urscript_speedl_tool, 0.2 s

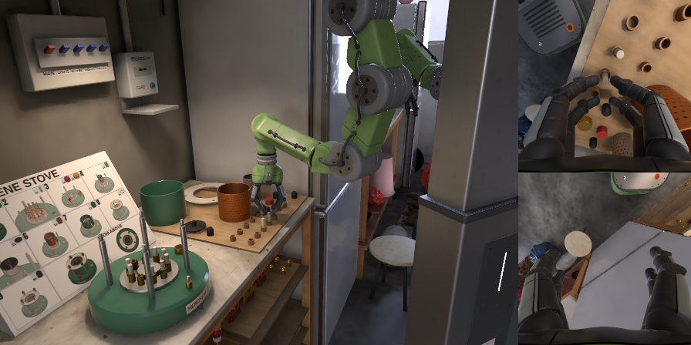R 500 271 1383, 0 100 0, -91 0 -41, 126, tips 18 -74 147, 18 74 147, -18 74 147, -18 -74 147. L 10 486 1060, 0 100 0, -100 0 0, 14, tips 18 15 147, 18 -15 146, -18 -15 146, -18 15 146. Base. Camera 542, -1 33 95, 100 4 0

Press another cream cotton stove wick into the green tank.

speedl(in_tool([0.000, 0.000, 0.000, 0.00, 0.00, 0.00]), a=5) # right
rq_move(0) # right
set_thumb([0.000, 0.000, 0.000]) # right
set_index([0.000, 0.000, 0.000]) # right
set_middle([0.000, 0.000, 0.000]) # right
set_ring([0.000, 0.000, 0.000]) # right
speedl(in_tool([-0.008, 0.004, 0.013, 0.00, 0.00, 0.00]), a=5) # left
rq_move(226) # left
set_thumb([0.000, 0.000, 0.000]) # left
set_index([0.000, 0.000, 0.000]) # left
set_middle([0.000, 0.000, 0.000]) # left
set_ring([0.000, 0.000, 0.000]) # left
set_base([0.000, 0.000, 0.00])
